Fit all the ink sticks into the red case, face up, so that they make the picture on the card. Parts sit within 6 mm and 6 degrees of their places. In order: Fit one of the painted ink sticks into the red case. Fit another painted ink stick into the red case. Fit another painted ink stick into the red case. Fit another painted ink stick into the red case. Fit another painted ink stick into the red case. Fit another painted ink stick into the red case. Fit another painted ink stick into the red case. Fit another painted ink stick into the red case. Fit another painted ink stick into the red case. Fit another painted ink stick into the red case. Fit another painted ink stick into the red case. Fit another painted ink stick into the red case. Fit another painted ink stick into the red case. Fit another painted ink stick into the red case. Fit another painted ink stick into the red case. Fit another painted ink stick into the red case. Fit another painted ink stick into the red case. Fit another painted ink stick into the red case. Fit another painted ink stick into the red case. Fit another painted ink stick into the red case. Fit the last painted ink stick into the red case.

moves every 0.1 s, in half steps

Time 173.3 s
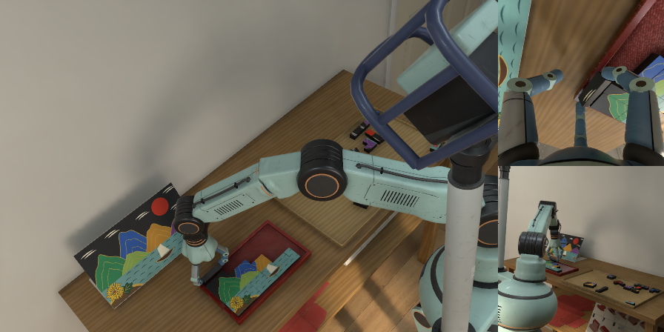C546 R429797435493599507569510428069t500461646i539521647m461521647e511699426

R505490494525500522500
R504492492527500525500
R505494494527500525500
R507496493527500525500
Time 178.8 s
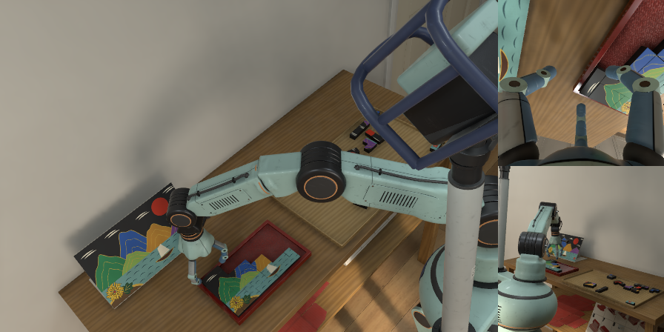C546 R429792434500600500569500428084t500450647i543525647m457525646e511701427

R509500509t500506500i495497500m505497500
R522500521500502500500t500502500i498498500m502498500
R540500540500506500500t500504500i495497500m505497500
R558500555500512500500t500505500i496497500m504497500
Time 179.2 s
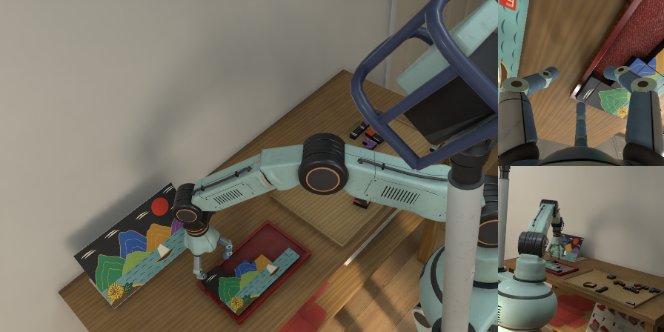C546 R434793439500600500568500426077t500453647i540523647m460523646e513696430

R573498569500522500500i496498500m504498500
R585498580500532500500t500505500i496498500m504498500
R592498587499536498500t500502500
R595496590499536498500t500504499i495497499m505497499
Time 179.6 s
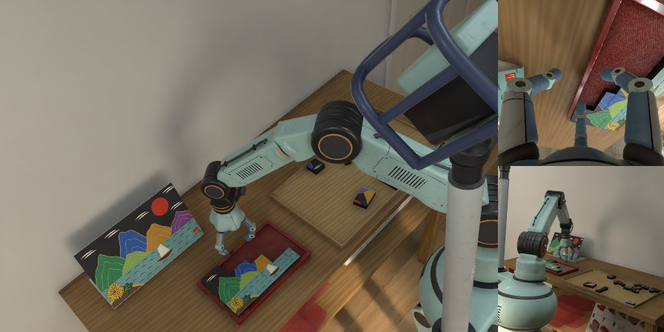C546 R451792455500600499550500414067t500459647i536521647m464521647e523682439

R592498590502536499500t500502500i498499500m502499500
R589500589502536499500t500504499i496497499m504498499
R588500587500534497500t500500501i500500501m500500501
R588498587500534497500t500499500
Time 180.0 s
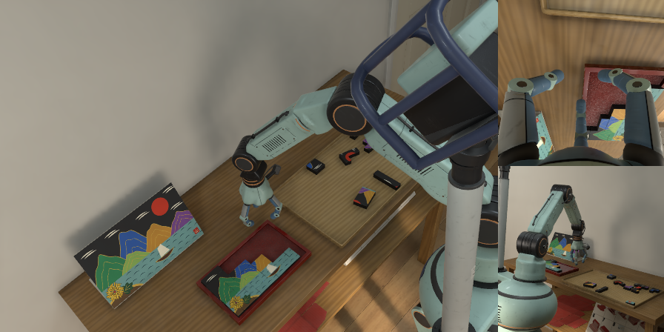C546 R468792473499600500528500404060t500462646i533519646m467519646e533674449

R591500588500536500500
R593500588500536500500i501501500
R592498590502534499500
R590498591500534497500
